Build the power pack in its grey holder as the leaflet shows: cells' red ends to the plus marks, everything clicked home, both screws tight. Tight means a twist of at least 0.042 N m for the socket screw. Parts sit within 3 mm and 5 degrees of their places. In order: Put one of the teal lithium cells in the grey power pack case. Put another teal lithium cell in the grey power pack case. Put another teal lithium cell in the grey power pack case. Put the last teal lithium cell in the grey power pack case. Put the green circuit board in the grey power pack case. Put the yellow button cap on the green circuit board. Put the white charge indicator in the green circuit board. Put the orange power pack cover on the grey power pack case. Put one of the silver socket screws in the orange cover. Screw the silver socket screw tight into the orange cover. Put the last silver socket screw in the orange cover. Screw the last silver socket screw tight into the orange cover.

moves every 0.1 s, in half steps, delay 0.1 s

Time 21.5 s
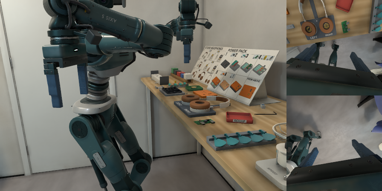C514 R454533382498600499477499403110e512501428 L545524492500600501476501403110e548487566

B502492488
B501496494
hold
hold
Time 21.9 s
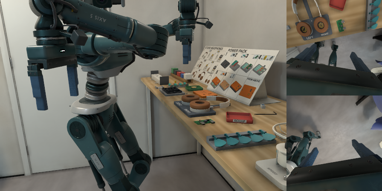C514 R450533379498600499474499403110e507501422 L544524486500600501473501404110e550487558

hold
hold
hold
E507500
E524500
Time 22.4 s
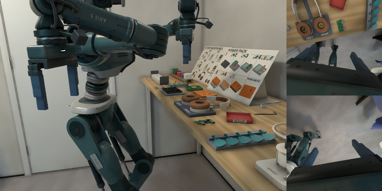C514 R450533379498600499474499403110e508501422 L544524486500600501473501404110e550487558

E551501
E581502
E611503
E636504
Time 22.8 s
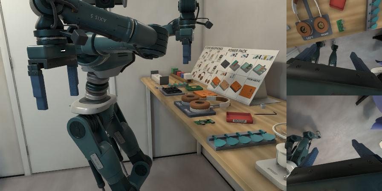C514 R450533379498600499474499403110e508501422 L544524486500600501473501404110e550487558

E655504
E668505
E672505
E670505
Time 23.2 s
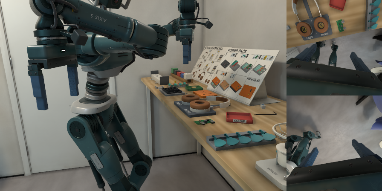C514 R450533379498600499474499403110e508501422 L544524486500600501473501404110e550487558

E660504
E643504
E620503
E592502
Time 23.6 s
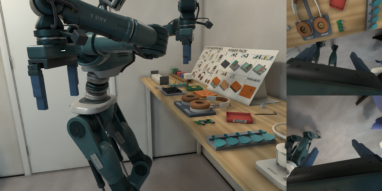C514 R450533379498600499474499403110e508501422 L544524486500600501473501404110e550487558

E560501
hold
hold
hold
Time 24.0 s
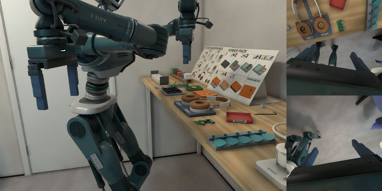C514 R450533379498600499474499403110e508501422 L544524486500600501473501404110e550487558

hold
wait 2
L499500502500500500466
L500502513e502490518
L499506527500498500500e504482531
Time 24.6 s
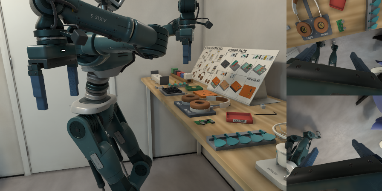C514 R450533379498600499474499403110e508501422 L544524486500600501473501404110e550487558

L498510544500494500500e509488549
L495514558500494500500
L494518574500492500500
L495520583500492500500
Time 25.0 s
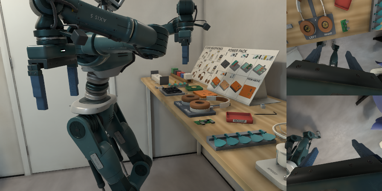C514 R450533379498600499474499403110e508501422 L544525493501600500476501403077e551485567

L495520589502492501500
L493522589502492501500
L493522589501490503500
L493522589499490502500
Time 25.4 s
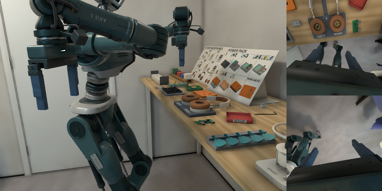C514 R450533379498600499474499403110e508501422 L542530512501600501482501402076e553488585

L493520589500492500500e483510589
L493520590502492501500
L493520590502490501500
L493522589502490501500
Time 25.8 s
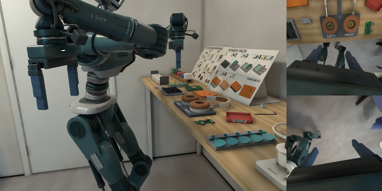C514 R450533379498600499474499403110e508501422 L541535531500600500488500401076e549491604

L493522589500492500500
L493522590500492500500
L493520590502490501500
L495520591502490501500
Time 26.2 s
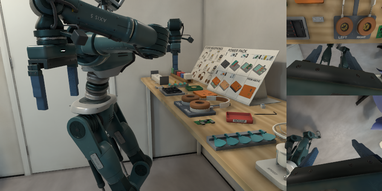C514 R450533379498600499474499403110e508501422 L539539550500600500495500400076e540496624

L495520589502492501500
L493522589500492500500
L493522589500492500500
L493522589502490501500
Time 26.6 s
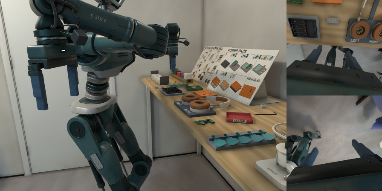C514 R450533379498600499474499403110e508501422 L538544568500600500501500400076e524499641

L493522590502490501500
L493522590500492500500
L493522590500492500500
L493520589502490501500
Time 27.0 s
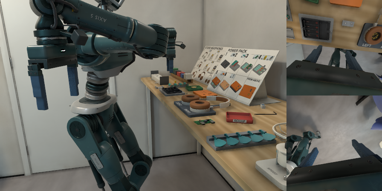C514 R450533379498600499474499403110e508501422 L536548587500600500508500400076e502500653

L496520587502490501500
L496520587500492500500e410498512
L494518580500492500500
L496514568501492498500
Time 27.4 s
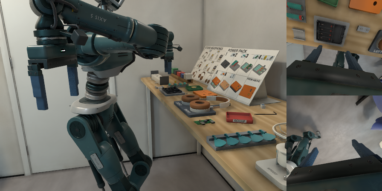C514 R450533379498600499474499403110e508501422 L535553605500600500514500401076e481499657

L495510551
L498508537502498501500
L500504519502498501500
hold
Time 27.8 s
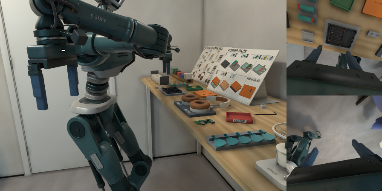C514 R450533379498600499474499403110e508501422 L534555617500600500518500402076e471498657

hold
hold
L503506509
L506512521
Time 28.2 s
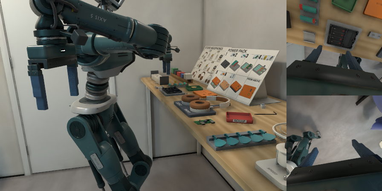C514 R450533379498600499474499403110e508501422 L534555618500600501518501402076e471498657

L509518535
L513522544
L517530556e492504499
L518534565
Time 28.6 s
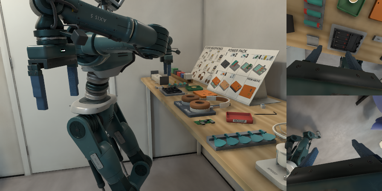C514 R450533379498600499474499403110e508501422 L536559626500600501518501402076e469497657

L519536568
L521536570
L521536568
L521536568
